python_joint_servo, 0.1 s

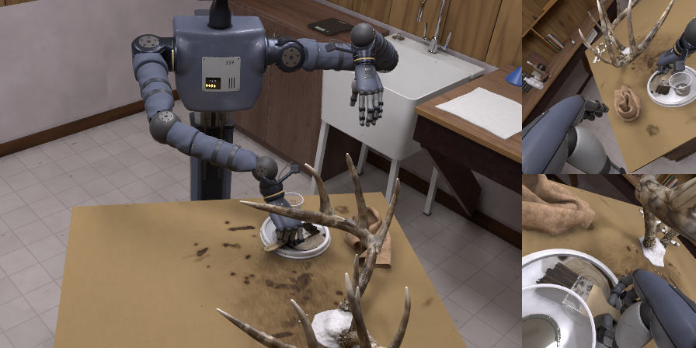R joints 75 -3 -90 57 54 -52 41, 635 139 935, 0 0 -100, 87 49 0, 5, tips 18 32 106, 19 60 108, 6 45 63, -10 43 56, -22 42 51. L joints 12 86 24 128 87 -92 36, 401 375 1217, 0 0 -100, -100 0 0, 96, tips 15 12 123, 21 -106 124, 4 -106 125, -13 -107 122, -28 -104 102. Torso joints 759. Camera 1939 -231 2068, -81 17 -56, 17 98 6
right.servo_j([1.315, -0.056, -1.579, 0.999, 0.941, -0.910, 0.720])
right.gripper.move(0.005)
right.move_thumb(0.018, 0.032, 0.106)
right.move_index(0.019, 0.060, 0.108)
right.move_middle(0.006, 0.045, 0.063)
right.move_ring(-0.010, 0.043, 0.056)
right.move_little(-0.022, 0.042, 0.051)
left.servo_j([0.207, 1.503, 0.427, 2.227, 1.514, -1.598, 0.627])
left.gripper.move(0.096)
left.move_thumb(0.015, 0.012, 0.123)
left.move_index(0.021, -0.106, 0.124)
left.move_middle(0.004, -0.106, 0.125)
left.move_ring(-0.013, -0.107, 0.122)
left.move_little(-0.028, -0.104, 0.102)
torso.move(0.759)

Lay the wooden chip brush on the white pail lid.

right.servo_j([1.315, -0.057, -1.579, 0.997, 0.941, -0.908, 0.720])
right.gripper.move(0.007)
right.move_thumb(0.018, 0.031, 0.106)
right.move_index(0.019, 0.062, 0.108)
right.move_little(-0.021, 0.041, 0.051)
left.servo_j([0.206, 1.504, 0.426, 2.226, 1.514, -1.597, 0.627])
